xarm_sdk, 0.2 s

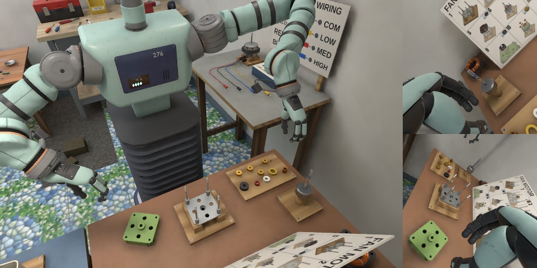R 408 -247 202, 0 0 -100, 49 87 0, 30, tips 13 18 104, 20 61 105, 5 61 105. L 440 297 182, 0 0 -100, -100 0 0, 22, tips 13 -22 104, 20 -57 105, 5 -57 105. Base. Camera 820 -140 664, -69 29 -66, 43 90 -5
right.set_servo_cartesian([408.0, -246.7, 201.9, 179.9, 0.1, 150.8])
right.set_gripper_position(313)
right.move_thumb(12.7, 18.4, 104.1)
right.move_index(20.0, 60.6, 105.2)
right.move_middle(5.3, 60.7, 105.2)
left.set_servo_cartesian([439.6, 297.0, 182.1, 179.9, 0.1, -90.0])
left.set_gripper_position(235)
left.move_thumb(12.8, -22.3, 103.9)
left.move_index(19.7, -57.0, 105.0)
left.move_middle(5.4, -57.5, 104.8)
base.move(0.0, 0.0, 0.0)

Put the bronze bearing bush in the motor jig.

right.set_servo_cartesian([408.0, -246.7, 201.9, 179.9, 0.0, 150.8])
right.set_gripper_position(322)
right.move_thumb(13.0, 17.8, 103.8)
right.move_index(19.5, 60.9, 104.7)
right.move_middle(5.3, 61.3, 105.0)
left.set_servo_cartesian([439.2, 309.9, 133.6, 179.9, 0.1, -89.9])
left.set_gripper_position(259)
left.move_thumb(12.9, -20.6, 103.8)
left.move_index(19.7, -57.8, 105.1)
left.move_middle(5.4, -58.1, 104.9)
